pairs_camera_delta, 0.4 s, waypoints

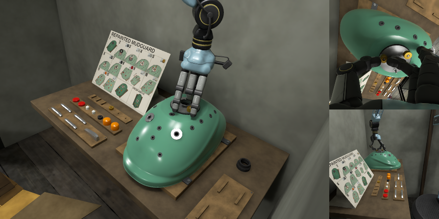R 99 -47 804, -9 84 53, -37 47 -80, 12, tips 0 -20 158, 30 95 176, 0 16 160, -30 95 177. Base. Camera 626, 7 -82 -57

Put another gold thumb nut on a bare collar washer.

position x=-1 y=+1 z=+1 rotation rx=-1.1 ry=+7.3 rz=+5.2 grip=-12 thumb thumb_x=+0 thumb_y=+7 thumb_z=-3 index index_x=+0 index_y=+0 index_z=+0 middle middle_x=+0 middle_y=-15 middle_z=-9 ring ring_x=+0 ring_y=+0 ring_z=-1 | base forward=+0 left=+0 turn_left=+0.0
